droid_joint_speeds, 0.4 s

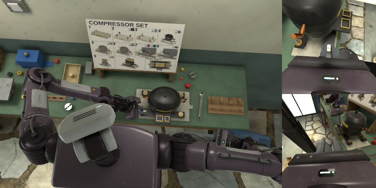R joints 22 110 -97 107 6 67 -157, 175 -368 190, 19 90 -40, 98 -21 0, 24. L joints 67 23 -121 101 -12 -15 -116, 329 -102 57, 5 -65 -76, -100 -9 1, 12. Torso joints 881. Base. Camera -10 -103 1339, 32 2 -95, 5 -100 0

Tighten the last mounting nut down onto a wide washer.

[0.00, 0.00, 0.00, 0.01, 0.00, 0.00, 0.00, 0.78, 0.11, -0.07, -0.04, -0.13, -0.11, 0.40, -0.21, 1.00, 0.000, 0.000, 0.000, 0.000]
